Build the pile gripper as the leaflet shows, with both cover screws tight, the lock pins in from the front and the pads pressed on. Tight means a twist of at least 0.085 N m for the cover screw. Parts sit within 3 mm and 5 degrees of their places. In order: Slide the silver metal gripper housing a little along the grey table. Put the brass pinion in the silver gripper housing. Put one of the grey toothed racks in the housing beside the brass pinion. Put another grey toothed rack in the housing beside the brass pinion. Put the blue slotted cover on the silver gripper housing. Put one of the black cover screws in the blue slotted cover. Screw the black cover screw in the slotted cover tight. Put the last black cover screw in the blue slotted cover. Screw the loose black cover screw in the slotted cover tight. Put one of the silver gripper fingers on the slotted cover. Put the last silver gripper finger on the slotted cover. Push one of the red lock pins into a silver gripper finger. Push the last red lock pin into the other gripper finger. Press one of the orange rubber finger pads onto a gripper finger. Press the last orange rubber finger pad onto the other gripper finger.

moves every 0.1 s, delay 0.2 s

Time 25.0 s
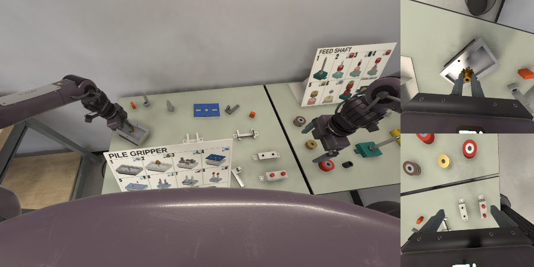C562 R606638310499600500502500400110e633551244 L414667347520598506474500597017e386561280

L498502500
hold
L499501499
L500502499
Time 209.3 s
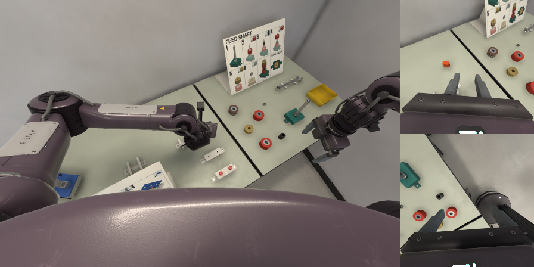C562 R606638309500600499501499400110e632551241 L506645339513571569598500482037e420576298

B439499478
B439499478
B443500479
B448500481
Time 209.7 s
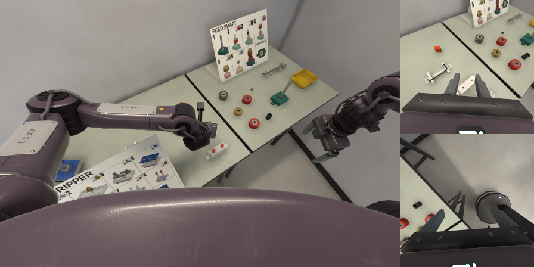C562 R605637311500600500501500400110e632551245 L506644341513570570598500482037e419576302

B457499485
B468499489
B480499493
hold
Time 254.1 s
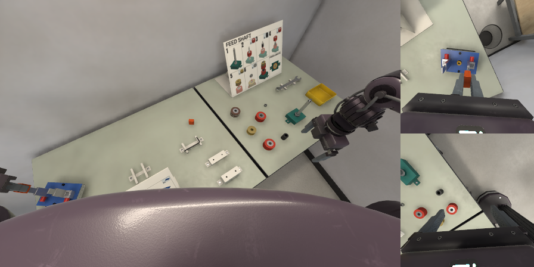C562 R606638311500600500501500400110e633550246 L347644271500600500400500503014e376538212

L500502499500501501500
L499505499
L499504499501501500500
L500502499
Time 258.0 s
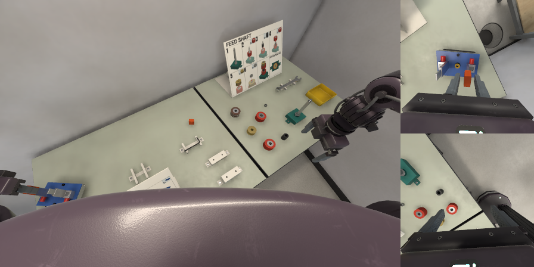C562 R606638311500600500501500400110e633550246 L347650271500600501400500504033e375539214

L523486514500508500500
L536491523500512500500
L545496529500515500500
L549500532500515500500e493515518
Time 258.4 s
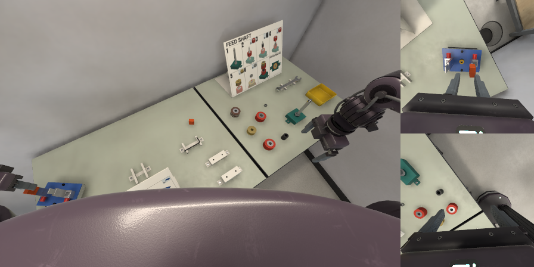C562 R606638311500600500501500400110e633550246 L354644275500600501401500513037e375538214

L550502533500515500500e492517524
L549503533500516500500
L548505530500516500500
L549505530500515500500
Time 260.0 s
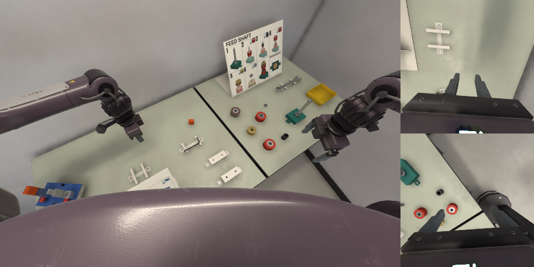C562 R606638310500600500501500400110e633550244 L440655331500600500453500588036e391563286

L548511532500515500500
L549512530501516500500
L549512529501515499500
L548513528501515499500
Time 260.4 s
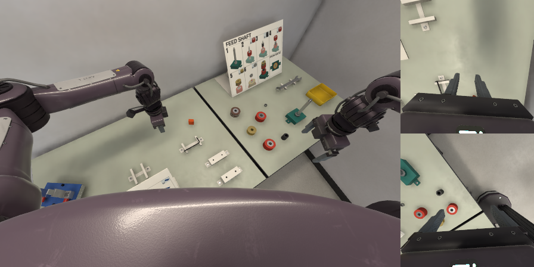C562 R606638310500600500501500400110e633550244 L461660346499600500475500597036e413567301

L544513527501514500500
L537513523500512500500
L529513519500510500500
L518511512501507500500
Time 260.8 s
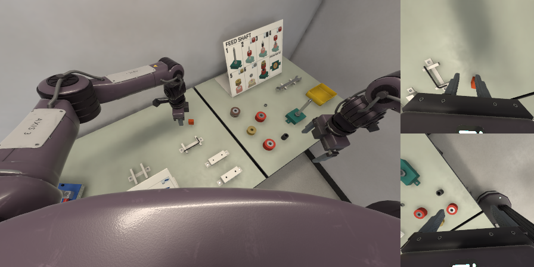C562 R606638310500600500501500400110e632551244 L482666359500600500497500600036e440570307

L509507506501504500500
L502503502
hold
hold
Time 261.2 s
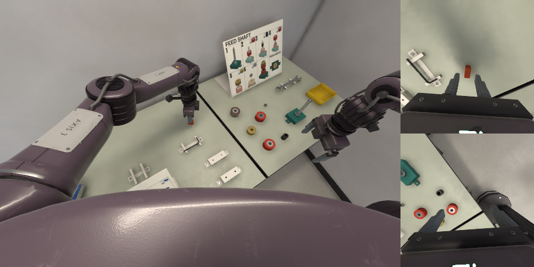C562 R605638310500600500501500400110e632550244 L489670364500600500506500600036e453572306

hold
hold
L499499497
L498503496500501500500
L497508496500503500500
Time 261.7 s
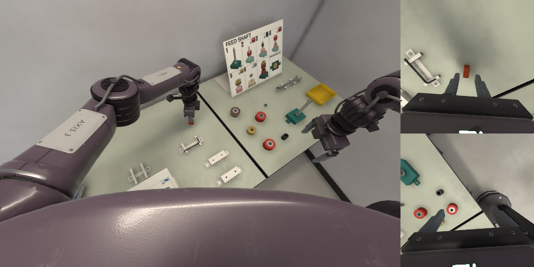C562 R605638310500600500502500400110e632550244 L489670364500600500506500600036e453572306

L497513496500504499500
L497515497
L498514498501500500500
L499510497
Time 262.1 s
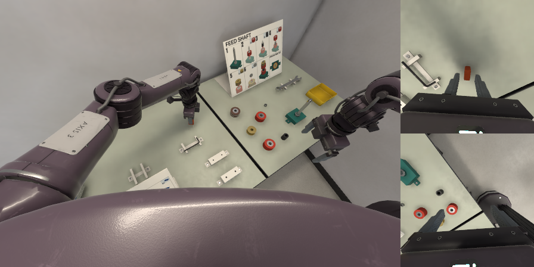C562 R605638310500600500501500400110e632550244 L489675364500600500510500600036e455575305

L499505498
hold
hold
L498498497
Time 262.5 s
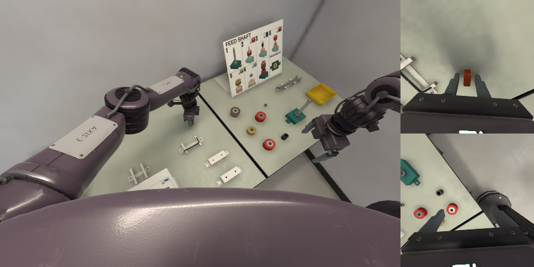C562 R605638310500600500501500400110e632550244 L489680364500600500510500600036e459577304

L498498497500500500464
hold
hold
hold
hold
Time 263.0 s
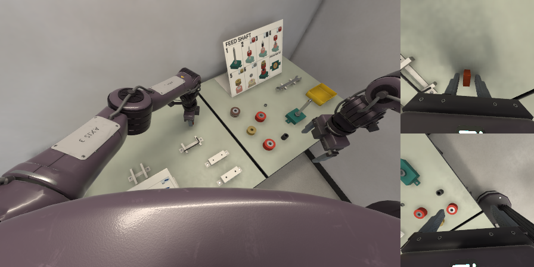C562 R605638310500600500501500400110e632550244 L489679364500600500510500600036e459577304

hold
hold
hold
L498496497
L498492497
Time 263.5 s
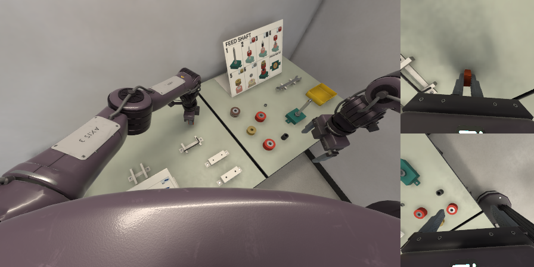C562 R605638310500600500501500400110e632550244 L489679364500600500510500600014e459577304

L498485497
L499478496
L499477496
L499480497
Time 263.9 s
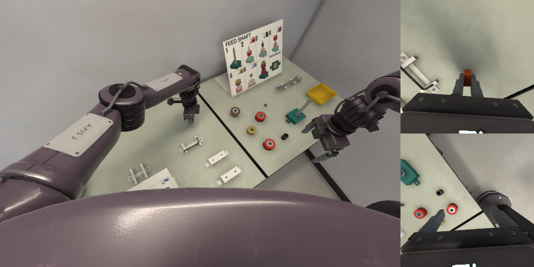C562 R605638310500600500501500400110e632550244 L489674364500600501510499600014e453573306

L499487497
L500494497
L499498498
hold
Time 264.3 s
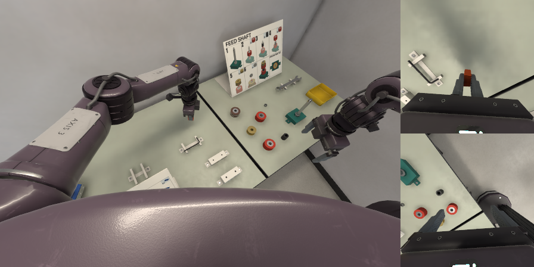C562 R605638310500600500501500400110e632550244 L489668363500600500510500600014e449571307

hold
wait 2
L497499497
hold
hold
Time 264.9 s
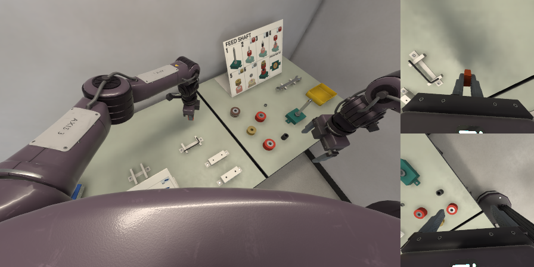C562 R605638310500600500501500400110e632550244 L489668363500600500510500600014e449571307

hold
L492497493500498500500
L483495487500495500500e473495501
L470492479500490500500
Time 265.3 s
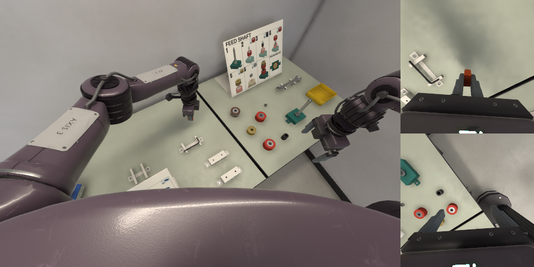C562 R605638310500600500501500400110e632550244 L488668362500600500509500600014e446570307

L460490471500486499500
L454489466500483499500
L453489464499482500500
L454489462499483500500
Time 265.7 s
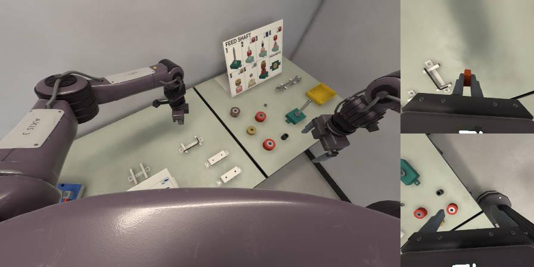C562 R605638310500600500502500400110e632551244 L472664351500600501489499599014e421569303

L455488462499483500500e451492474
L453489464499483500500e454484472
L450489465499483500500e457484468
L450488465500482500500e459488462
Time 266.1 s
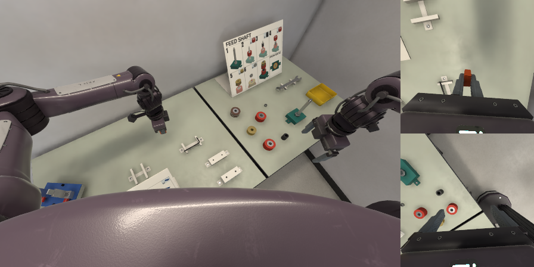C562 R606638310500600500501500400110e633551244 L452659335500600501463499593014e398565292

L451487465500482500500e462488458
L452488463499483500500
L453490461499483500500
L451491461500483500500
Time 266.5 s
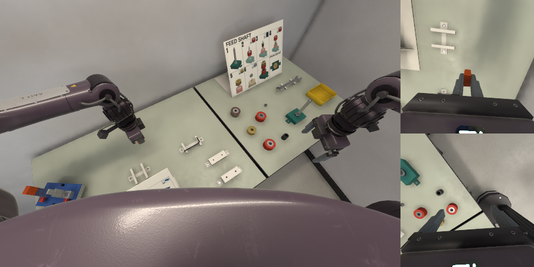C562 R606637310500600500501500400110e633550244 L431654320500600500439500580014e381559272

L450491463500483500500
L450491464500482500500
L451490465499482500500
L453488466499483500500
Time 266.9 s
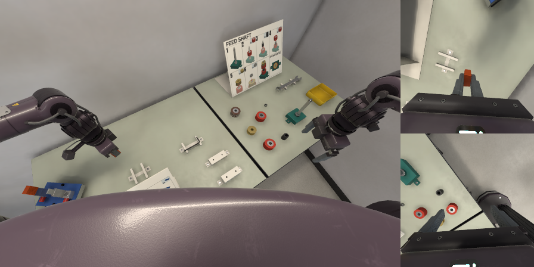C562 R606637311500600500501500400110e633550245 L410650304500600501420500560014e371554246

L455486467500483500500
L455487466500482500500
L454490465500482500500
L454493465500483500500
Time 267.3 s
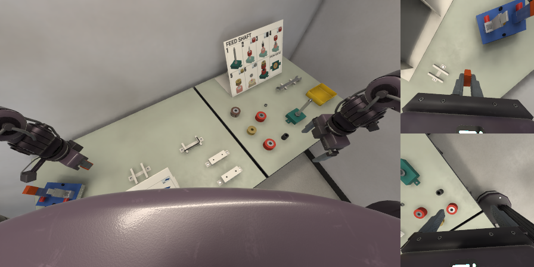C562 R606637311500600500501500400110e633550245 L389644289500600500407500537014e372548223

L455495465500484500500
L461497469500487501500
L468499475500489501500e507498483
L479500484499492500500
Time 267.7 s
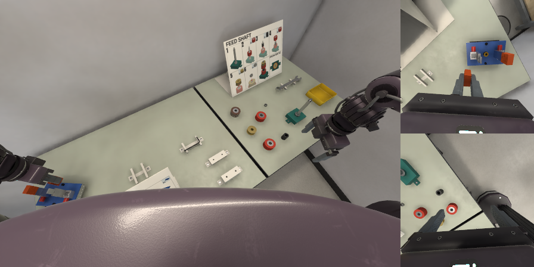C562 R606637311500600500501500400110e633550246 L370642275500600501401500514014e377543208

L488502491500496500500
hold
L499500498500499501500
hold
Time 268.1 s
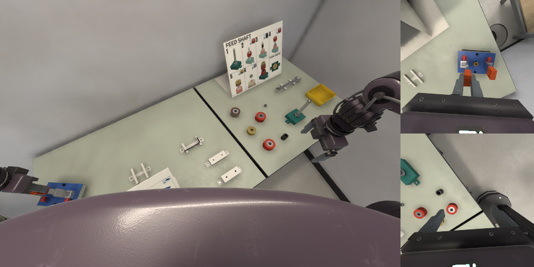C562 R606639311500600500501500400110e633550246 L364644270500600500400500507014e378544205

L501499499500500500500
hold
L500503500
L501506501501499500500
L501505501
